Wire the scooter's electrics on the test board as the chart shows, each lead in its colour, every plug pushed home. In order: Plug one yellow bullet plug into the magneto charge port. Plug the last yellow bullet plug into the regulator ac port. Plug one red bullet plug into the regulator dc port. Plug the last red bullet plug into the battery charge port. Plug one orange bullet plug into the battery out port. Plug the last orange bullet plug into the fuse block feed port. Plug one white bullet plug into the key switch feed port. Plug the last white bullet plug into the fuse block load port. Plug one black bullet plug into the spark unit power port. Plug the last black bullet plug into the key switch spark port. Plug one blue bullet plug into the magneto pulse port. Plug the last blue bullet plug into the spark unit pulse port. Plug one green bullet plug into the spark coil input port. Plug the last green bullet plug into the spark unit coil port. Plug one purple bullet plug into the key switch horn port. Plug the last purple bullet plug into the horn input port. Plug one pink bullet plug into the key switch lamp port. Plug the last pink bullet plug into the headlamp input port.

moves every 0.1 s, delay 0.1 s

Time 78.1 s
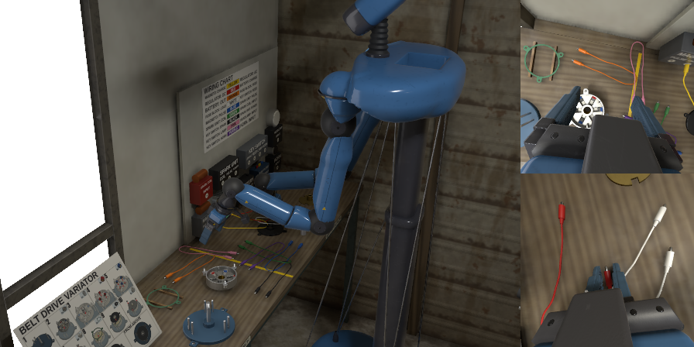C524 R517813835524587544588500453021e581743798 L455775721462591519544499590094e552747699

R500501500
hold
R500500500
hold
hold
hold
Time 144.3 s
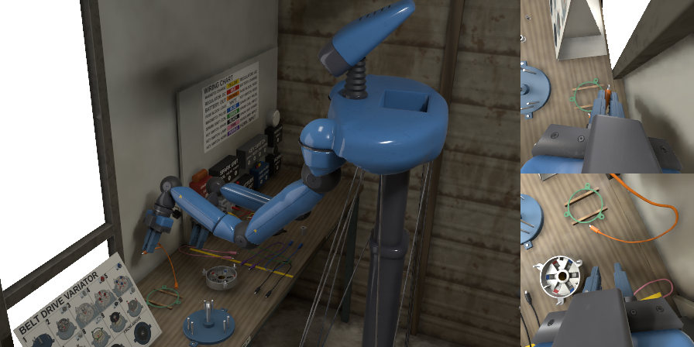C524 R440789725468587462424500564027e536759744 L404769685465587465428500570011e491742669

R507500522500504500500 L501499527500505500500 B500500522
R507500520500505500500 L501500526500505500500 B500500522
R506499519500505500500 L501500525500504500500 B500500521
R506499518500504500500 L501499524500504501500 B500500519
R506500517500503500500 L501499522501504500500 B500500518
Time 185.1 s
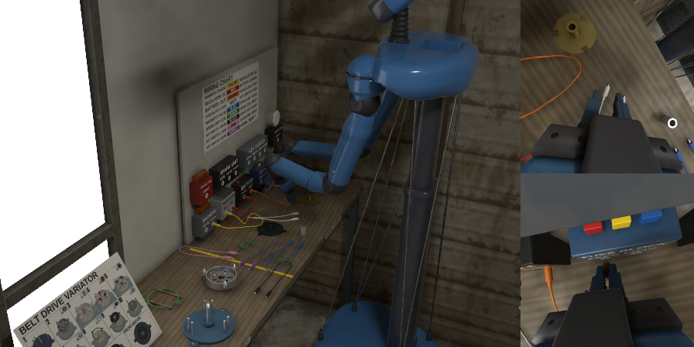C524 R508802894455587522543500590011e610743859 L538798835541589518541499409027e573744770

R498500501
R497500501
R497500502
R497500502
R496500502
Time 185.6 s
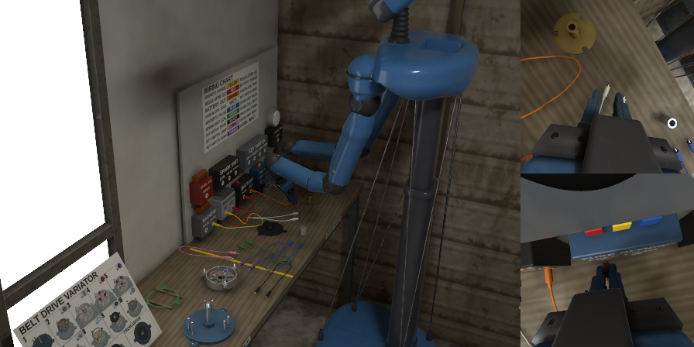C524 R508802895455587521543500590011e610743859 L538798835541589518541499409027e573744771

R496500502
R500500500500500500500
hold
hold
hold
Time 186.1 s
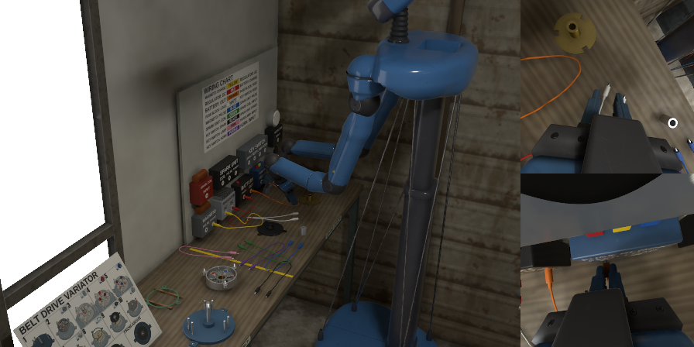C524 R507802895455587521543500590011e610743859 L538798835542589518541499409027e573744771

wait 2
R499500500
hold
R498500501
R497500501500500501500
R497500502
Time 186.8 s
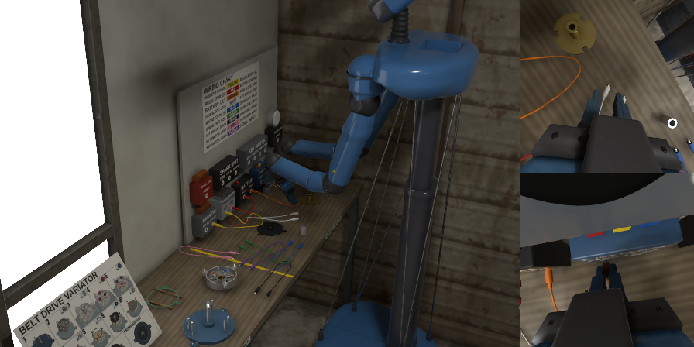C524 R507802895455587521543500590011e609743859 L538798835541589518541499409027e573744771

R496500502
R495500503
hold
R494500503
hold
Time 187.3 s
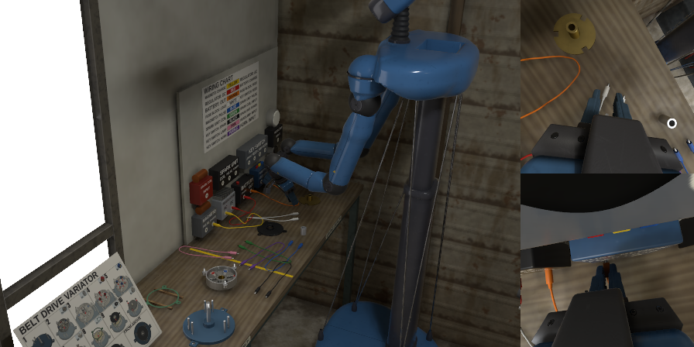C524 R507802895455587521543500590011e609742859 L538798835541589518541499409027e573744770

R493500503
R493500504
R499501501500500500500
hold
hold
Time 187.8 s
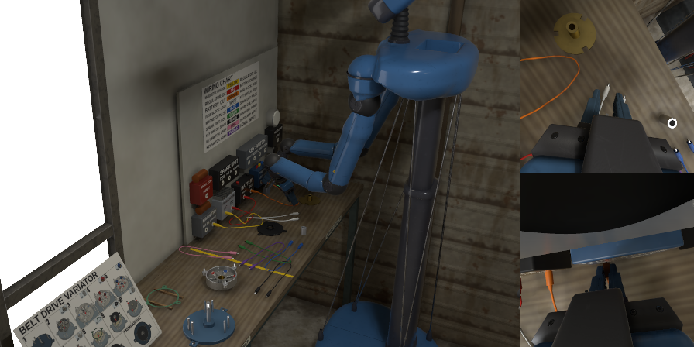C524 R506802895455587521543500590011e609742860 L538798835542589518541499409027e572744771

R500500500
hold
hold
R500500500501500501500
R499500500
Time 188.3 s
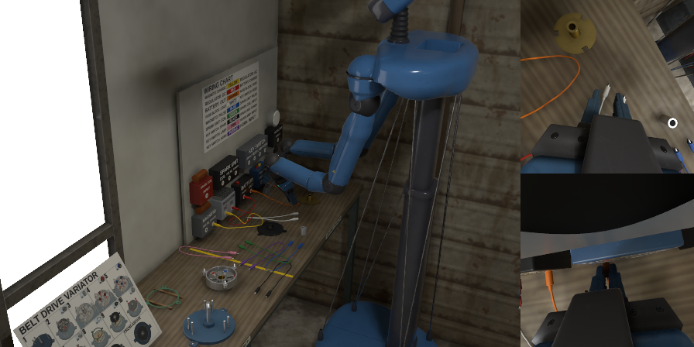C524 R506802895455587521543500590011e609742859 L538798835542589518541499409027e573744770

R498499500
R497499501
hold
R496499502
R495499502
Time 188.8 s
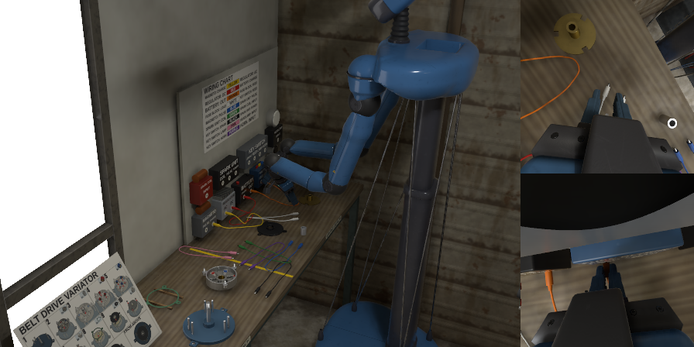C524 R506802895455587522543500590011e608742860 L538798835541589518541499409027e573744771

R494500503
hold
R493500503
hold
R493499503
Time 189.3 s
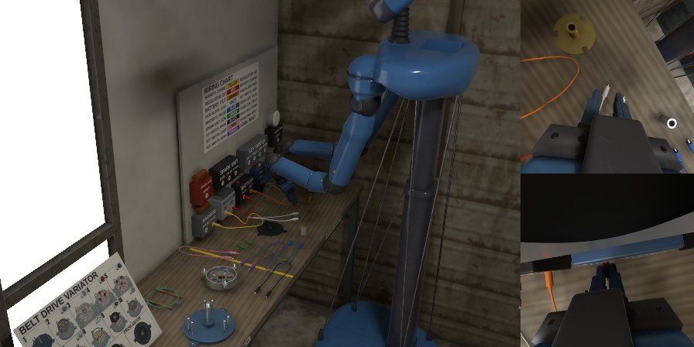C524 R506802895456587521543500590011e607742860 L538798835541589518541499409027e573744770

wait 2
R494499502
R496499501
R498499501
R499499500
R501499499
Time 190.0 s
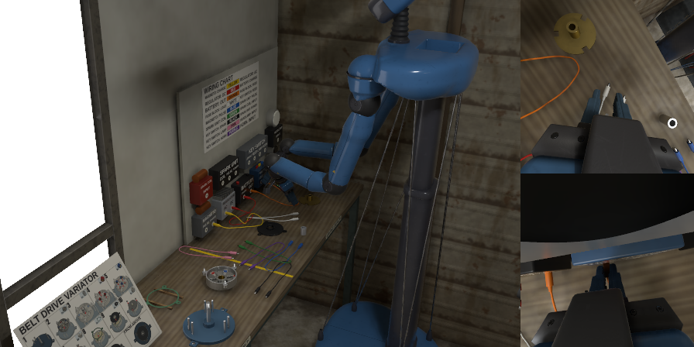C524 R506802895456587522543500590011e608742860 L538798835541589518541499409027e572744771

R502499498
hold
hold
hold
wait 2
L502502499500503500500
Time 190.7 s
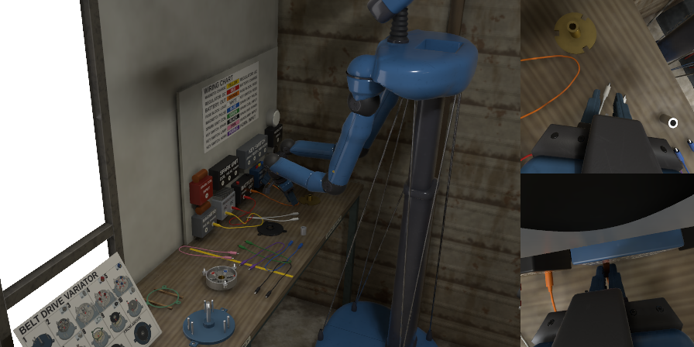C524 R506802895455586522543500590011e609742859 L538798835542589518541499409027e573744771

L503506499500506500500
L503510500500508500500
L504514500500509500500
L505519499501508501500
L504522500501506501500
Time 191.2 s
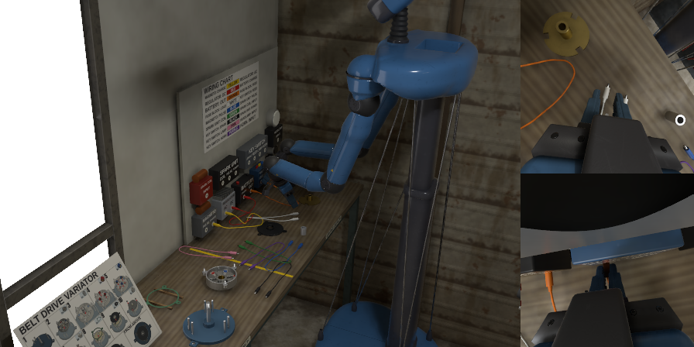C524 R506802895455586522543500590011e609742859 L539804835544589512529499404027e571744773

L503520500500504500500
L502514500
L502507499
hold
hold
